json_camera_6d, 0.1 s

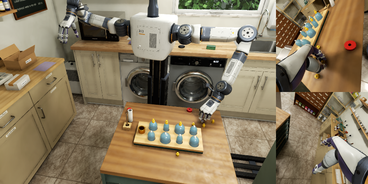R -420 -335 1214, 2 83 55, -42 51 -75, 96, tips 15 -12 123, 21 106 124, 4 106 125, -13 107 122, -28 104 102. L 401 165 1187, 2 83 55, 84 -31 44, 10, tips 15 -32 125, 24 -56 126, 6 -58 126, -10 -40 66, -21 -39 59. Base. Camera 818, -2 -83 -55
{"right": {"position": [-0.420, -0.335, 1.214], "rotation": [0.908, 0.216, -0.359, -0.418, 0.510, -0.752], "gripper": 0.096, "thumb": [0.015, -0.012, 0.123], "index": [0.021, 0.106, 0.124], "middle": [0.004, 0.106, 0.125], "ring": [-0.013, 0.107, 0.122], "little": [-0.028, 0.104, 0.102]}, "left": {"position": [0.401, 0.165, 1.187], "rotation": [-0.535, -0.460, 0.708, 0.844, -0.310, 0.437], "gripper": 0.010, "thumb": [0.015, -0.032, 0.125], "index": [0.024, -0.056, 0.126], "middle": [0.006, -0.058, 0.126], "ring": [-0.010, -0.040, 0.066], "little": [-0.021, -0.039, 0.059]}, "base": [0.000, 0.000, 0.000]}

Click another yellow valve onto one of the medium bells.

{"right": {"position": [-0.419, -0.335, 1.214], "rotation": [0.908, 0.216, -0.359, -0.418, 0.510, -0.752], "gripper": 0.096, "thumb": [0.015, -0.012, 0.123], "index": [0.021, 0.106, 0.124], "middle": [0.004, 0.106, 0.125], "ring": [-0.013, 0.107, 0.122], "little": [-0.028, 0.104, 0.102]}, "left": {"position": [0.397, 0.158, 1.175], "rotation": [-0.543, -0.457, 0.704, 0.840, -0.314, 0.443], "gripper": 0.000, "thumb": [0.016, -0.041, 0.122], "index": [0.023, -0.052, 0.124], "middle": [0.006, -0.055, 0.124], "ring": [-0.010, -0.041, 0.065], "little": [-0.021, -0.039, 0.058]}, "base": [0.000, 0.000, 0.000]}
